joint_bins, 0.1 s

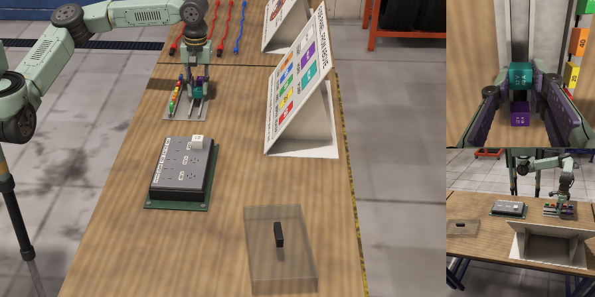R joints -76 108 83 87 72 98 83, 696 274 925, 0 0 -100, -99 11 0, 27. Torso joints 580. Base. Camera 771 -1219 1757, 0 82 -58, 100 -1 -2

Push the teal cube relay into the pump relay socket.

128 129 127 126 127 129 129 40 128 128 128 128
